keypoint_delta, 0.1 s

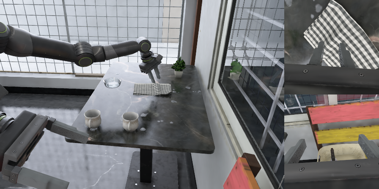R -123 298 313, 92 38 -6, -6 0 -100, 110. L 77 514 1149, 34 93 13, -72 35 -61, 30. Camera 1288, 0 47 88, 100 -1 0

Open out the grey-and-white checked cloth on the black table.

R500500500 L489497515500500489491505500
